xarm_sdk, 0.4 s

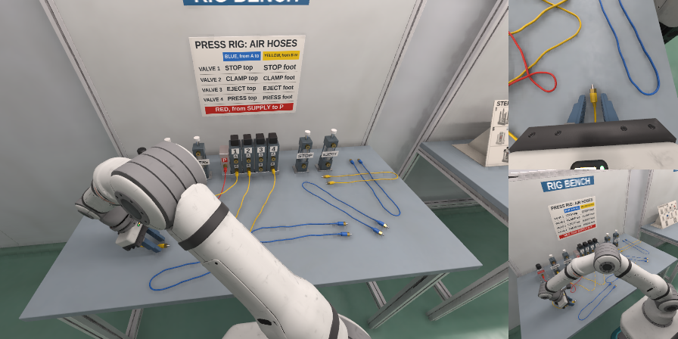R 401 407 820, -2 -42 -91, -100 6 0, 28. Base. Head -6 40. Camera 8 141 1431, 76 -8 -64, -10 -99 0
arm.set_servo_cartesian([400.7, 407.4, 820.2, 179.9, -25.1, -93.2])
arm.set_gripper_position(213)
base.move(0.0, 0.0, 0.0)
head.move(-5.9, 39.9)

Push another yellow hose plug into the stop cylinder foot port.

arm.set_servo_cartesian([400.7, 404.4, 814.7, 179.9, -25.2, -92.4])
base.move(0.2, 0.0, 0.0)
head.move(-5.8, 40.0)
